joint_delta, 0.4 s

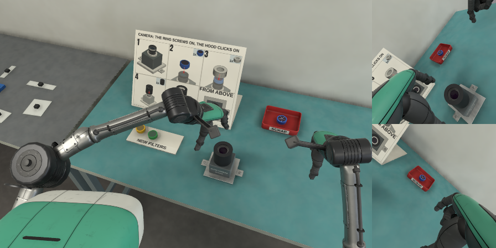R joints 15 72 49 109 70 -102 16, 451 -519 963, 0 0 -100, 96 -28 0, 53, tips 15 0 124, 15 93 126, 7 43 74, -10 40 66, -21 39 60. L joints 134 -10 -86 63 93 -68 32, 530 -249 986, 0 0 -100, -70 72 -1, 96, tips 15 12 123, 24 -102 126, 6 -106 125, -10 -40 66, -22 -39 59. Torso joints 98. Camera 30 -218 1636, 64 5 -77, 1 -100 -6

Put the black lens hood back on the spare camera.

R497497497502497502500501t500500500i500501500m500500500r500500500l500500500 L518642480679476477626500t500500501i500496498m500500500r500500500l500500500 T502
